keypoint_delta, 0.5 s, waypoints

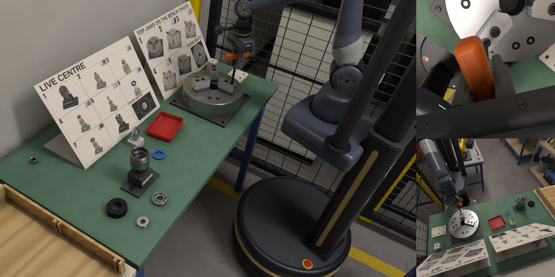R 179 652 1150, 1 100 0, -44 0 90, 20. Base. Camera 863, 7 67 74, 99 -11 0

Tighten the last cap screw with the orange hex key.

R501501500467499518527499479 B500500500
